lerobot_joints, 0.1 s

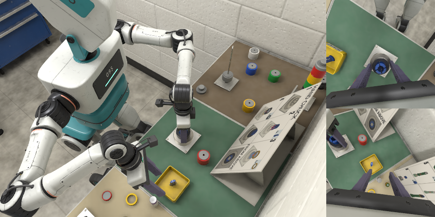R joints 107 68 -84 114 -88 89 13, 474 -298 151, 37 8 -93, 53 -84 14, 64. L joints 94 4 -85 77 -87 96 96, 462 -37 51, -1 0 -100, -38 92 1, 68. Torso joints 233. Camera 661 -535 970, -29 51 -81, 92 39 -8
{"right_j1.pos": 107.4, "right_j2.pos": 67.9, "right_j3.pos": -84.2, "right_j4.pos": 114.2, "right_j5.pos": -87.5, "right_j6.pos": 89.3, "right_j7.pos": 13.2, "right_grip.pos": 50, "left_j1.pos": 93.8, "left_j2.pos": 3.8, "left_j3.pos": -85.0, "left_j4.pos": 77.0, "left_j5.pos": -87.2, "left_j6.pos": 96.3, "left_j7.pos": 95.8, "left_grip.pos": 53, "t1.pos": 233.0}

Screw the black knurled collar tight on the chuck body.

{"right_j1.pos": 107.4, "right_j2.pos": 67.9, "right_j3.pos": -84.2, "right_j4.pos": 114.2, "right_j5.pos": -87.5, "right_j6.pos": 89.3, "right_j7.pos": 13.2, "right_grip.pos": 50, "left_j1.pos": 93.8, "left_j2.pos": 3.8, "left_j3.pos": -85.0, "left_j4.pos": 77.1, "left_j5.pos": -87.2, "left_j6.pos": 96.2, "left_j7.pos": 95.9, "left_grip.pos": 22, "t1.pos": 233.0}
